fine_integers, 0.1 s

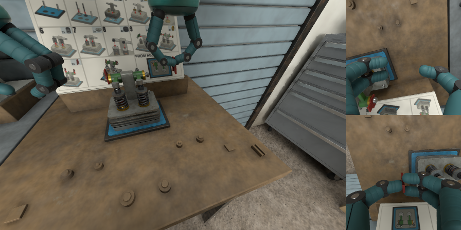R 454 -108 169, -1 0 -100, -2 100 0, 0, tips 0 -9 129, 12 7 130, -12 7 130. L 424 154 154, 0 -1 -100, 29 96 -1, 47, tips 0 33 130, 12 -31 130, -12 -31 130. Base. Head -17 40. Camera 190 -25 251, 73 -23 -64, -29 -96 0
45367,-10843,16928,274,-31302,-38,0,0,-878,12862,1151,666,13034,-1152,722,13027,42389,15419,15361,4608,31023,-212,4716,0,3305,13046,1152,-3120,13028,-1151,-3121,13025,0,0,0,-2980,6964

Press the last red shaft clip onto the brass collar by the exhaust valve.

48930,-7434,17828,284,-31362,-86,0,0,-490,12607,1151,171,12728,-1152,228,12727,40921,17145,15161,5295,30978,78,4750,0,3281,12961,1151,-3182,13015,-1152,-3185,13012,5,3,2,-2960,6964
